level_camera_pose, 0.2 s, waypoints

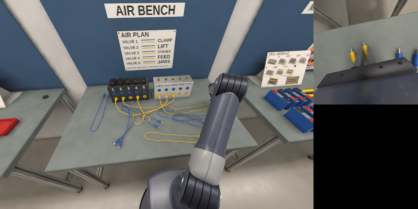R 481 641 605, 49 86 13, 25 1 -97, 12. Base. Camera 657, 0 72 69, 100 0 0
R620660401549586513525501403012 B500500500

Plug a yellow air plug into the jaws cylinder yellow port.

R620660401549586513525501403000
